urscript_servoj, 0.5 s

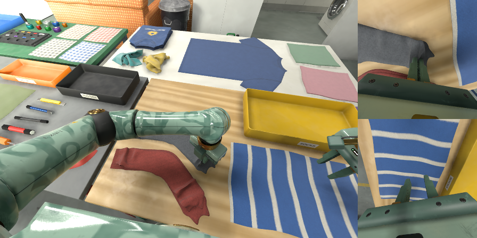R joints 73 81 -79 124 111 -99 -35, 354 -375 981, 0 0 -100, 95 31 0, 33. L joints 61 7 -82 94 95 -114 84, 367 -38 882, -2 -3 -100, -61 -80 4, 3. Torso joints 376. Base. Head 10 52. Camera 127 13 1405, 61 11 -79, 17 -99 0
servoj([1.2693, 1.4223, -1.3797, 2.1603, 1.9406, -1.7280, -0.6127]) # right
rq_move(179) # right
servoj([1.0613, 0.1249, -1.4350, 1.6462, 1.6611, -1.9932, 1.4630]) # left
rq_move(248) # left
set_torso([0.376])
set_base([0.000, 0.000, 0.0000])
set_head([0.1734, 0.9071])

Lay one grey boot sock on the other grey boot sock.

servoj([1.0065, 0.2131, -1.3001, 1.6619, 1.7211, -1.9219, 1.3028]) # left
rq_move(242) # left
